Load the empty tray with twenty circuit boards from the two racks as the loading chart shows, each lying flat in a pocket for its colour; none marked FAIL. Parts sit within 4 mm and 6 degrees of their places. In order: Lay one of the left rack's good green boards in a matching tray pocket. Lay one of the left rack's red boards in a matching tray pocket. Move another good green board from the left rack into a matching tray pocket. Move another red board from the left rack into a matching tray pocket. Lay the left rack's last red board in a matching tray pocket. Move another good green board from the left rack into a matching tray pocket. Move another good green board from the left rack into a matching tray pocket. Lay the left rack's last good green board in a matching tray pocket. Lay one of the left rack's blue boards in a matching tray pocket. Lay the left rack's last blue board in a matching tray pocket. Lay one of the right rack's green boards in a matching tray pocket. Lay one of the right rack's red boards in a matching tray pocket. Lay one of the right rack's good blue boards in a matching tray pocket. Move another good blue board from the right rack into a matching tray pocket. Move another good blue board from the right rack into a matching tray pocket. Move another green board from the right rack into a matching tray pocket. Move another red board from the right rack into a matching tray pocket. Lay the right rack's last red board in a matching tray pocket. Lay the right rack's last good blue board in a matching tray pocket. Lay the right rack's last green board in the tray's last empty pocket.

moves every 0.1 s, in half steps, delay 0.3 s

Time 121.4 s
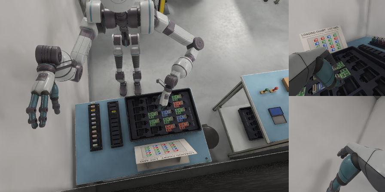C567 R417671303503559419503419441119t521486652i530630654m506630654e391762406 L532863385464592483498517599026t522474653i522410654m509446592e619829516

L381496514488520469500e434552430
L383496514488520469500e430548428
L383498516489522471500e426544429
L387494515489524471500e426534429
L389496515489526471500e428526429
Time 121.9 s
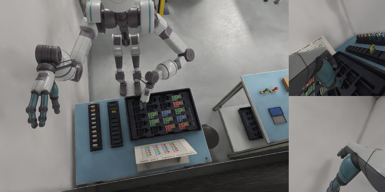C567 R417671303503559419503419441119t521486652i530630654m506630654e391762406 L502862389488596474518527594026t522474653i522410654m509446592e601846501

L393498514491526474500e430520432
L398498513491526474500e431514434
L402498514491528474500
L404498514490530476500
L406498513490530478500
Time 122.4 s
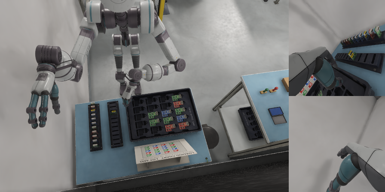C567 R417671303503559419503419441119t521486652i530630654m506630654e391762406 L473861392506594465546528584026t522474653i522410654m509446592e582855482

L408498513490530478500e444494442
L412498514490530478500e446488443
L414498514490532478500e447486447
L416500512490532480500e448486451
L416500512490532480500e448484451
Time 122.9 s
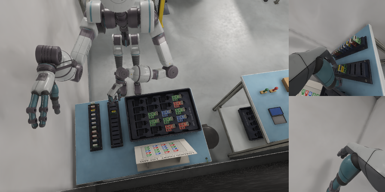C567 R417671303503559419503419441119t521486652i530630654m506630654e391762406 L448861395517587453572522566026t522474653i522410654m509446592e564856466

L418500513489532482500e448480453
L418498513489532482500e449478456
L418500513489532482500e447476457
L416500512489530484500e445476457
L408504511490526486500
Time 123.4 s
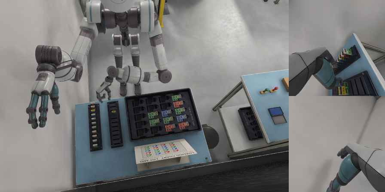C567 R417671303503559419503419441119t521486652i530630654m506630654e391762406 L425860398518577439591511540026t522474653i522410654m509446592e550852452

L405512506494520489500
L422520501497512495500
L448526496
L474522495
L493512495
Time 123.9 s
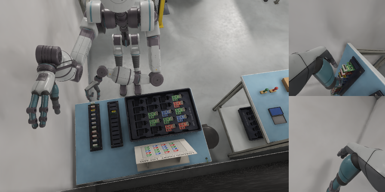C567 R417671303503559419503419441119t521486652i530630654m506630654e391762406 L401861400514569429598500518026t522474653i522410654m509446592e532847442

L501506496
hold
hold
hold
hold
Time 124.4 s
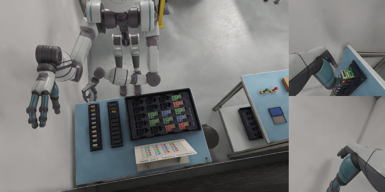C567 R417671303503559419503419441119t521486652i530630654m506630654e391762406 L396865399512569429598500517026t522474653i522410654m509446592e526849442

hold
L503510496
L505520493
L509530487500502500500e516500503
L509534485e518498501
L506526489e512500502
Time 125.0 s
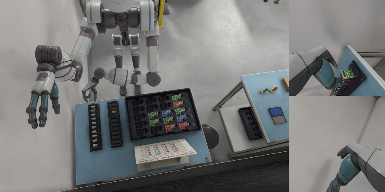C567 R417671303503559419503419441119t521486652i530630654m506630654e391762406 L396866399512569429598500517026t522474653i522410654m509446592e526849443

L503516496e506504503
Le502502502
hold
hold
hold
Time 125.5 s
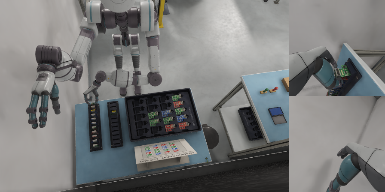C567 R417671303503559419503419441119t521486652i530630654m506630654e391762406 L398873396512569429599500517026t522474653i522410654m509446592e529849443

hold
hold
L502500498t500497500i500502500
Lt500496500i501503500
L502502500i500504500
L502502500t499497500
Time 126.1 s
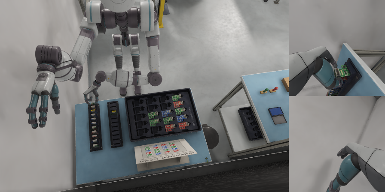C567 R417671303503559419503419441119t521486652i530630654m506630654e391762406 L398873396512569429599500517026t522474653i522410654m509446592e530849444

Lt499497500i500503500
Lt500497500i501503500
Lt500497500i500503500
Lt500501500i500500501
Lt500495499i500504499m500500499
L500498500t501490498i501509498m500501496
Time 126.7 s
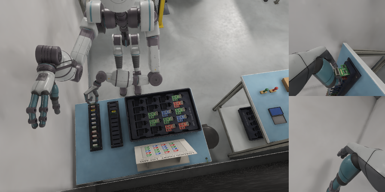C567 R417671303503559419503419441119t521486652i530630654m506630654e391762406 L398873396512569429599500517018t521468653i523416655m509446592e530849444

L500490500t501493498i501507498
L500480500t501493499i501507499m500500496
L500460498t500493499i501507499m500500496
L500440498t499491498i501509498m500500496
L500418500m500500496
L504406499t500489498i501510498m500500496e488460465
L525404488503494505500t501489498i502511498m500500496e508462469
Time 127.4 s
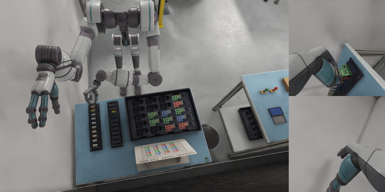C567 R417671303503559419503419441119t521486652i530630654m506630654e391762406 L398869396511569429599501516013t522466653i523418654m509446587e530848443

L550416475508488510500t501487497i502513497
L568446466513482517500t501485496i502515495m500499498
L575472459516478523500t502484496i502517495
L577492460517474526500t502483495m500498498
L577500462517474526500
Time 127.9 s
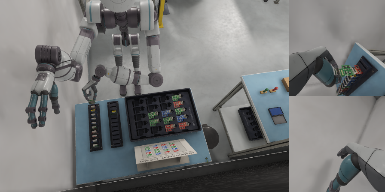C567 R416671303504559419502419441119t521486652i530630654m506630654e391762406 L404846394512572431598504520012t521465653i523418655m509446581e531840436

L575502461518474524500t502485496i502515496
L577502462518476524500t502487497i502514497e556516535
L577502460516476525500t501493498i501508498e554514535
L577504460516474525500t501494499i501507498e552516538
L577508462518474524500t501493499i501508498
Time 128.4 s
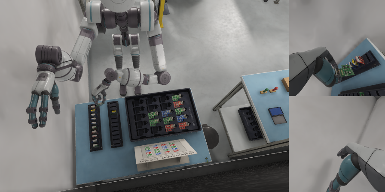C567 R417671303503559419503419441119t521486652i530630654m506630654e391762406 L424843384507584446588520543013t521464653i523419654m509444578e546846444

L577508462518476524500t501493499i501507499
L577512462516476523500
L577514462516474525500i501507498
L579516462517474526500
L577518462517476526500
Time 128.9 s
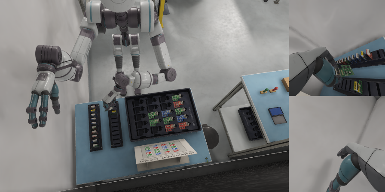C567 R417671303503559419503419441119t521486652i530630654m506630654e391762406 L444845374497592462570529565014t521465653i523418655m509444578e559849454

L577520462516476523500
L576522464516474523500
L576524464518474524500
L574526463517476526500t501492498i501508498
L574526463516476523500t501493498i501507499e521506528
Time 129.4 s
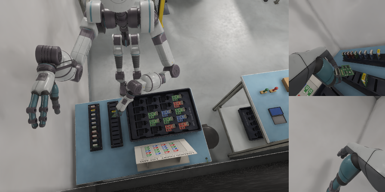C567 R417671303504559419503419441119t521486652i530630654m506630654e391762406 L464849365482595475546531583014t521465653i523418654m509444578e568854465

L576528464516474523500
L574528465518474524500
L574532465517474526500
L574530465516474525500
L574534465518476524500
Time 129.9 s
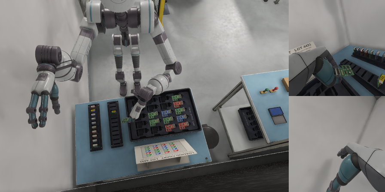C567 R417671303503559419503419441119t521486652i530630654m506630654e391762406 L484856355465592484518524595014t521465653i523418655m509444578e574856473

L574534465518476524500
L574536465516476521500
L567534470511482516500t501492498i501508498
L556526474504490509500
L538516483502494502500t501493499i501507498
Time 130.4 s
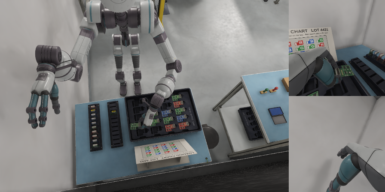C567 R417671303503559419503419441119t521486652i530630654m506630654e391762406 L503864346446584489493508599014t521465653i523418655m509444578e575858478

L520508492500498500500t501492498i501508498
L507502497t501490498i502510498
Lt501493498i501507498
hold
hold
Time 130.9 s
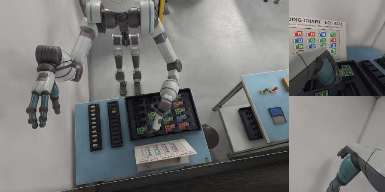C567 R417671303503559419503419441119t521486652i530630654m506630654e391762406 L515870340440579489483501599014t521465653i523418655m509444578e576858479

Lt501493499
hold
hold
L500506500500498498500
L498514500503496494500
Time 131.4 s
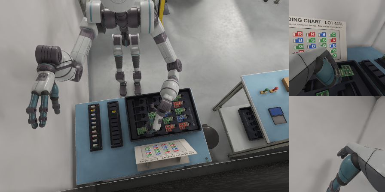C567 R417671303503559419503419441119t521486652i530630654m506630654e391762406 L515870340440579489483501599014t521465653i523418654m509444578e576858479

L496524501504496489500
L494530501505496487500
L490532500504496491500
L490530498
L494520499
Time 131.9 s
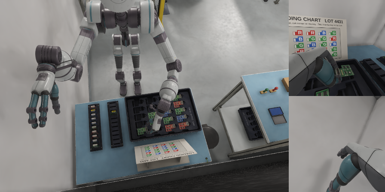C567 R417671303503559419503419441119t521486652i530630654m506630654e391762406 L515873341444582489481500598014t521465653i523418654m509444578e575858479

L498510500
hold
L500502500
hold
hold
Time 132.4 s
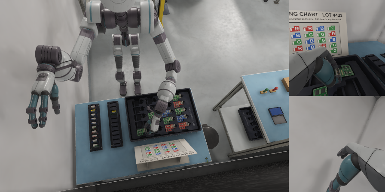C567 R417671303503559419503419441119t521486652i530630654m506630654e391762406 L514879340448584490479499598014t521465653i523418654m509444578e573860479

Lt501494499i501505499
L500502500t500498500i500502500
Lt500501500i500499500
hold
L500496500t500501500i500499500
L500492500t500501500i500499500
L500482500t500503500i499497500
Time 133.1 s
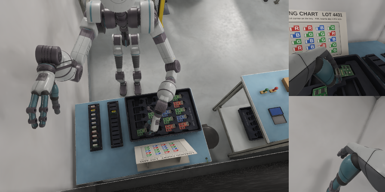C567 R417671303503559419503419441119t521486652i530630654m506630654e391762406 L513880340448584489479499598015t521466653i523417655m509444578e573860479

L498470500t500506500i499494500m500501504
L489448504498506498500t500506500m500502509
L475434512495512493500m500502509
L455442520490520486500m499500509e514480482
L438464527487526481500e511486486
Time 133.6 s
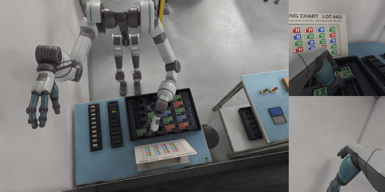C567 R417671303503559419503419441119t521486652i530630654m506630654e391762406 L513876340448584489479500598021t521470653i522413655m509444579e573859478

L434478528485528481500m500500503
L433488530485530481500m500500502
L433490530485530481500
L433494530485530481500
L431496532485530481500
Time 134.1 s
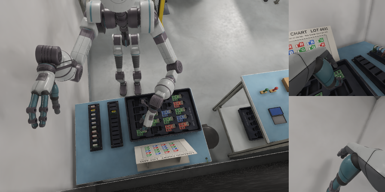C567 R417671303503559419503419441119t521486652i530630654m506630654e391763406 L501864346457590490498511599026t521474653i522410655m508446591e575856474

L431496532483530481500
L430496534483530482500
L430496534483528482500
L428498533483528481500
L426498535483528481500
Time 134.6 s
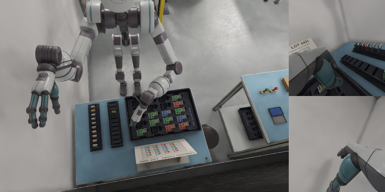C567 R417671303503559419503419441119t521486652i530630654m506630654e391762406 L484863354472595486528522593026t521474653i522410655m508446592e574854471

L426498535481528480500
L426496535481528480500
L426496537481526480500
L423496538481526480500
L421498538482526478500e471494472
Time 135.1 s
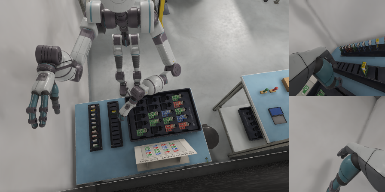C567 R417671303503559419503419441119t521486652i530630654m506630654e391762406 L465862363485596475555529578026t521474653i522410655m508446592e570854467

L421498538480524478500e467492469
L419498539480524478500
L421498540480524478500
L419496539480522478500
L417498541480522476500
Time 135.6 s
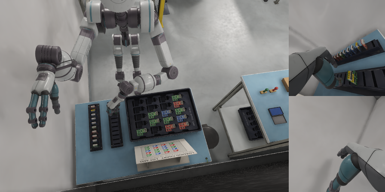C567 R417670303503559419503419441119t521486652i530630654m506630654e391762406 L445861372497592460577528557026t521474653i522410655m508446592e562853460

L417498541480522476500
L415500541480522476500
L415502541481522474500
L415508539483520474500e429486464
L417526529484516479500e430490472
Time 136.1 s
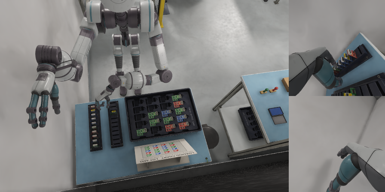C567 R417671303503559419503419441119t521486652i530630654m506630654e391762406 L423860382506582443592518535026t521474653i522410655m508446592e548852452

L425544518489512484500
L453552501494508491500
L484548489
L503536486
L505518493
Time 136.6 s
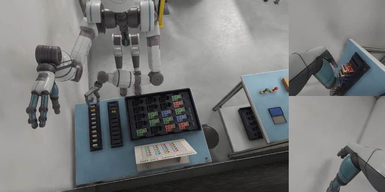C567 R417671303503559419503419441119t521486652i530630654m506630654e391762406 L401865390512570429598501518026t521474653i522410655m508446592e530851445

L503506496
hold
hold
hold
hold
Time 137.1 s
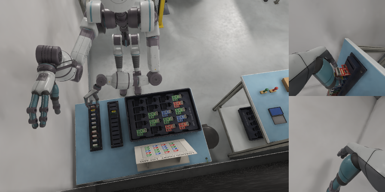C567 R417671303503559419503419441119t521486652i530630654m506630654e391762406 L400873387512569429599500516026t521474653i522410655m508446592e529852446

hold
L498502500t500496500i500503500
L496506499t500495500i500505500
L496506499t500495500
L498504500t500496500i500505500
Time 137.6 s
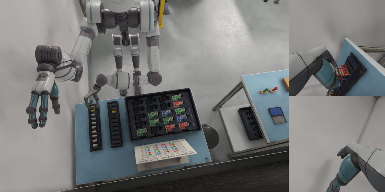C567 R417671303503559419503419441119t521486652i530630654m506630654e391762406 L400873387512569429599500516026t521474653i522410655m508446592e529852446

L498502500t500501500i500505500
hold
Lt501496499
Lt501486498i501508498m500500497
Lt502480496i502515496m500500496
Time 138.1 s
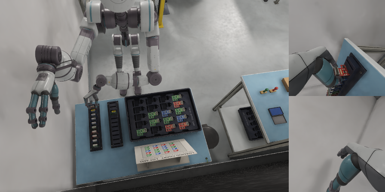C567 R417671303503559419503419441119t521486652i530630654m506630654e391762406 L399874387512569429599500517018t521469653i523416655m508446592e529853447

Lt502480495i503517495m500500496
L500492500t502480495i503518495m500500496
L500480500t501486497i502513497m500500496
L498460502t501485496i502515496m500500496
L497440507t502485496i502516495m500500496
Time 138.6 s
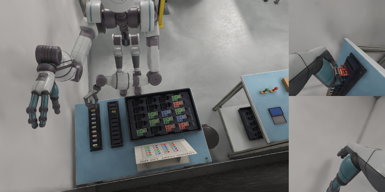C567 R417671303503559419503419441119t521486652i530630654m506630654e391762406 L399874387512569429599500517015t521467653i523418655m509446589e529853447

L496416509t504486496i503516495m500500496e492468470
L503404507t501492498i501508498m500500496e493462464
L524402505502496502500t501495499m500499497e508466471
L536428505506496503500t499510504i498489504m500500512
L525464499t499507504i498492504
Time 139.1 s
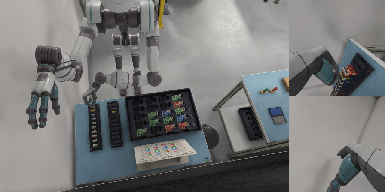C567 R417671303503559419503419441119t521486652i530630654m506630654e391762406 L399862387512569429599500516000t522451649i525433650m509446582e528849443

Lt499503503i499495503
Lt500496501i500502501
Lt500494500i501504500
R498500500 Lt500494500i501505500
Lt500495500i501505500
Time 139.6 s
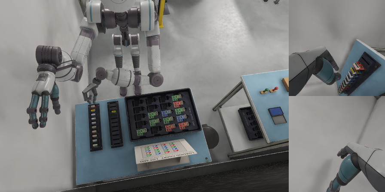C567 R417671303503559419503419441119t521486652i530630654m506630654e391762406 L404847388511571430598502518001t521457653i524426655m509446592e530843438

R502502498 L500504502t500505500i499497500
L497512507t500510500i499492500
L491520515t500513500i498489500
L488524520t500513500i499489500
L488526520t500512500i499489500
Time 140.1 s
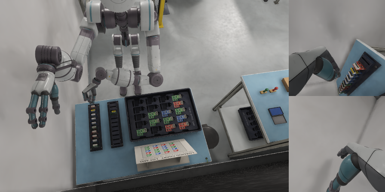C567 R417671303503559419503419441119t521486652i530630654m506630654e391762406 L404847388512571430598501518000t521451653i525431655m509446593e530843438

L488530518498502500500t500511500i499489500
L491534515i499493500
L492536511
L493536507
L496536501498502498500
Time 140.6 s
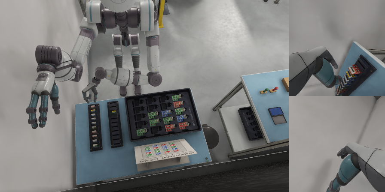C567 R417671303503559419503419441119t521486652i530630654m506630654e391762406 L401854393511570430598501517021t521470653i523413655m509446593e528847442

L498536498
L500536492
L500536490
L502534488e507502503
L502530488498502500500
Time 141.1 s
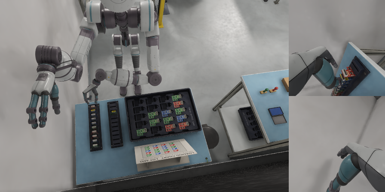C567 R417671303503559419503419441119t521486652i530630654m506630654e391762406 L399863394512569429599500516026t521474653i522410655m509446593e528851445

L502522488
L501512494500500500500
hold
hold
hold
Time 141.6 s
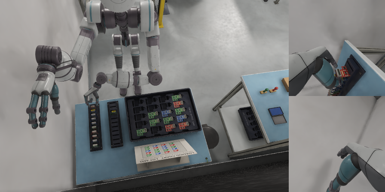C567 R417671303503559419503419441119t521486652i530630654m506630654e391763406 L400872391511569428599500516026t521474653i522410655m509446593e530852447

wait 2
L502504498t500495500i500504500
L502506498t500493500i500506500
L502504498i501506500
Lt500495500i501506500
Lt500495500i501506500
L500502500i500501500
